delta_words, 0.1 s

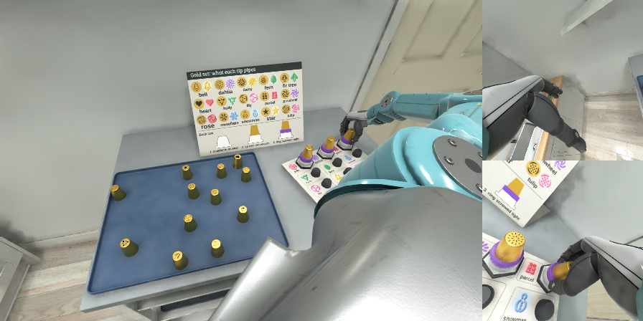R 402 526 630, 0 100 0, -19 0 98, 37, tips 15 20 124, 22 72 126, 4 72 125. L -507 -19 29, 0 100 0, 79 0 -62, 96, tips 15 12 123, 21 -106 124, 4 -106 125. Base. Head -52 46. Camera 1407, 0 72 69, 100 0 0

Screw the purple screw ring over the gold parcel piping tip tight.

R away 1 cw 9 close 14t501521495i499487497m500492498 L right 0 B500500500
